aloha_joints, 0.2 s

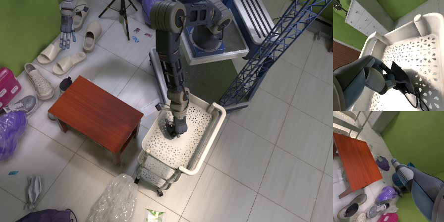R joints 34 90 61 62 -28 42 -74, 830 -98 633, 2 10 -99, 36 93 10, 27, tips 47 87 62, 22 122 80, 4 131 84, -15 118 87. L joints 20 56 -36 123 -2 -13 60, 451 524 665, 1 -5 -100, 9 -99 5, 0, tips 15 -32 90, 16 -44 92, 6 -38 52, -8 -36 47. Torso joints 415. Camera 794 878 1842, -25 -35 -90, -95 28 16
[0.353, 0.975, -0.620, 2.138, -0.037, -0.218, 1.051, 0.00, 0.015, -0.032, 0.090, 0.016, -0.044, 0.092, 0.006, -0.038, 0.052, -0.008, -0.036, 0.047, 0.593, 1.568, 1.065, 1.080, -0.497, 0.730, -1.289, 0.33, 0.047, 0.087, 0.062, 0.022, 0.122, 0.080, 0.004, 0.131, 0.084, -0.015, 0.118, 0.087, 0.415]

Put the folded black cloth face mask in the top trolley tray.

[0.390, 1.011, -0.605, 2.099, -0.041, -0.229, 1.049, 0.00, 0.016, -0.040, 0.085, 0.018, -0.034, 0.085, 0.006, -0.038, 0.052, -0.008, -0.036, 0.047, 0.593, 1.569, 1.065, 1.080, -0.497, 0.731, -1.289, 0.33, 0.047, 0.087, 0.062, 0.022, 0.122, 0.080, 0.004, 0.130, 0.085, -0.015, 0.121, 0.082, 0.415]
